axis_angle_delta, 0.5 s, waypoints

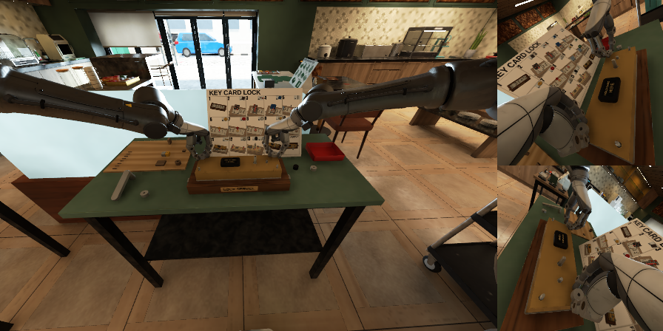R 658 -133 96, 1 -1 -100, 51 86 0, 16, tips 16 33 134, 26 65 136, 6 66 135, -11 46 60. L 659 139 95, -1 0 -100, -72 70 1, 16, tips 16 -34 134, 26 -66 135, 6 -66 135, -11 -46 60. Base. Camera 140 -5 444, 79 -4 -61, -6 -100 0

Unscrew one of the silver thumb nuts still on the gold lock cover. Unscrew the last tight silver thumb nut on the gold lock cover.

right position: 0.1 0.0 -0.1; rotation: 0.00 0.02 1.00 41.5; gripper: 0.2; thumb: 0.0 1.5 -0.4; index: -0.2 -0.9 -0.3; middle: 0.0 -0.7 -0.3; ring: 0.0 0.0 0.0
left position: 0.1 0.0 0.0; rotation: 0.00 -0.02 1.00 41.1; gripper: 0.1; thumb: 0.0 -1.4 -0.4; index: -0.2 0.8 -0.2; middle: 0.0 0.7 -0.3; ring: 0.0 0.0 0.0
base: 0.0 0.0 0.0
